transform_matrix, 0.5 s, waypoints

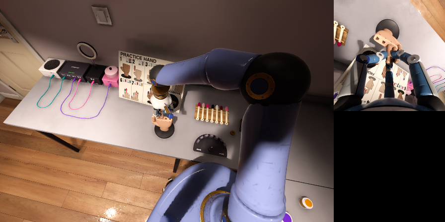R 290 409 206, 2 3 -100, -47 88 2, 9, tips 0 -13 145, 11 6 146, -11 6 146. Base. Head 33 59. Camera -4 187 826, 43 28 -86, 54 -84 0
matrix: -0.885 -0.466 0.023 0.290 -0.465 0.885 0.031 0.409 -0.035 0.017 -0.999 0.206; gripper: 0.009; thumb: 0.000 -0.013 0.145; index: 0.011 0.006 0.146; middle: -0.011 0.006 0.146
base: 0.000 0.000 0.000
head: 0.576 1.032

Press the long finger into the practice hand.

matrix: -0.885 -0.466 0.022 0.289 -0.465 0.885 0.030 0.408 -0.033 0.016 -0.999 0.198; gripper: 0.000; thumb: 0.000 0.002 0.138; index: -0.010 -0.004 0.132; middle: 0.011 -0.005 0.131
